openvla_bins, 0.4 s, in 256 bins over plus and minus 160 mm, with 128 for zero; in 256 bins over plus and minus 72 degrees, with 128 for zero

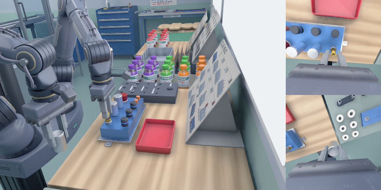R -224 113 613, 6 90 44, -47 41 -78, 33. L -129 64 837, 7 90 44, -22 44 -87, 28. Base. Camera 475, -7 -90 -44

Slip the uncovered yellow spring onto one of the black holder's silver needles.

128 128 128 128 128 128 1 128 125 126 128 128 128 23 128 128 128
